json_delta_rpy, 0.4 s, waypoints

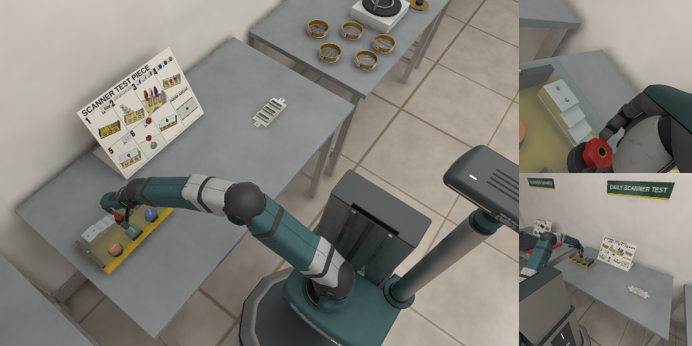R 259 -661 100, 0 0 -100, 27 -96 0, 23, tips 14 20 124, 16 72 125, 6 44 73. Base. Camera 479 13 1301, -45 -29 -85, -61 79 5

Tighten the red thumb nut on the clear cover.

{"arm": {"position": {"x": -0.2, "y": -0.1, "z": 0.0}, "grip": 0.08, "thumb": {"thumb_x": -16.4, "thumb_y": 11.3, "thumb_z": 0.2}, "index": {"index_x": 16.1, "index_y": -10.8, "index_z": -0.3}, "middle": {"middle_x": 0.0, "middle_y": 0.0, "middle_z": -0.8}}, "base": {"forward": -0.1, "left": 0.0, "turn_left": 0.0}}
